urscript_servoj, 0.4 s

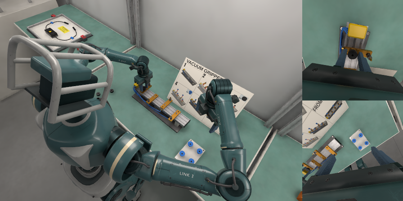R joints 118 72 -96 109 -74 107 -107, 386 -350 277, 0 0 -100, -55 -83 0, 110. L joints 91 25 -98 89 -89 83 145, 488 81 97, 0 0 -100, 99 -17 0, 34. Torso joints 423. Base. Camera -68 -392 923, 48 36 -80, 60 -80 0
servoj([2.0647, 1.2502, -1.6675, 1.9074, -1.2976, 1.8661, -1.8658]) # right
rq_move(0) # right
servoj([1.5915, 0.4322, -1.7019, 1.5559, -1.5508, 1.4446, 2.5257]) # left
rq_move(176) # left
set_torso([0.423])
set_base([0.000, 0.000, 0.0000])

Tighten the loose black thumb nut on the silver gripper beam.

servoj([2.0700, 1.2482, -1.6679, 1.9036, -1.2945, 1.8701, -1.8665]) # right
servoj([1.6044, 0.4293, -1.7107, 1.5548, -1.5386, 1.4431, 2.7645]) # left
rq_move(255) # left
set_torso([0.420])
set_base([0.000, 0.000, -0.0002])
